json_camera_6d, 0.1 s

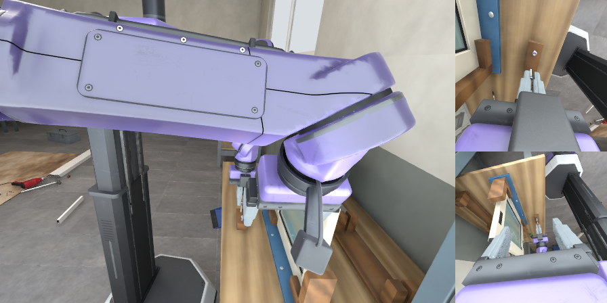R 79 98 341, -5 62 78, -100 -4 -3, 85. L 48 165 748, -5 93 36, -100 -5 -3, 8. Base. Camera 496, 5 -93 -37
{"right": {"position": [0.079, 0.098, 0.341], "rotation": [-0.016, 0.785, -0.619, -0.999, -0.044, -0.031], "gripper": 0.085}, "left": {"position": [0.048, 0.165, 0.748], "rotation": [0.013, 0.365, -0.931, -0.998, -0.046, -0.032], "gripper": 0.008}, "base": [0.000, 0.000, 0.000]}

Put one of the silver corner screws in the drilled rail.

{"right": {"position": [0.079, 0.098, 0.341], "rotation": [-0.016, 0.785, -0.619, -0.999, -0.044, -0.031], "gripper": 0.085}, "left": {"position": [0.049, 0.151, 0.742], "rotation": [0.012, 0.367, -0.930, -0.998, -0.048, -0.032], "gripper": 0.000}, "base": [0.000, 0.000, 0.000]}
